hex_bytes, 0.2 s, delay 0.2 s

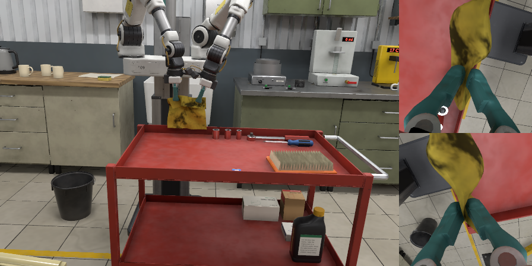R -90 262 1363, 4 100 0, -3 0 -100, 2. L 6 266 1360, -33 94 1, 3 0 100, 2. Camera 1252, 1 29 96, 100 -3 0

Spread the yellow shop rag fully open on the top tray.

800800800800800800FEC800800800800800800FEA
